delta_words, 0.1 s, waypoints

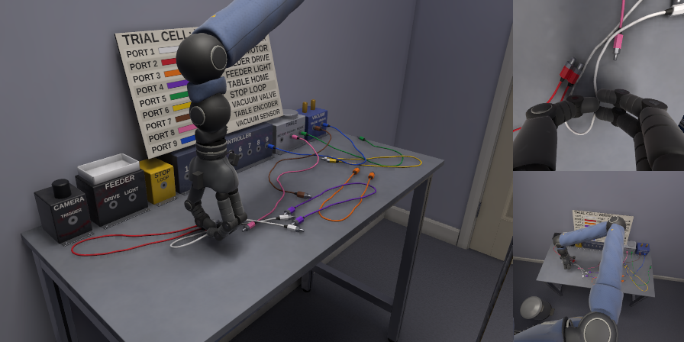R -87 474 732, -1 100 0, 81 1 -58, 0, tips 0 -10 159, 15 6 161, -15 6 161. Camera 505, 0 41 91, 100 0 0

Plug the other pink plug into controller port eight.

R up 32 near 53 ccw 6t500509495i500496497m500496497
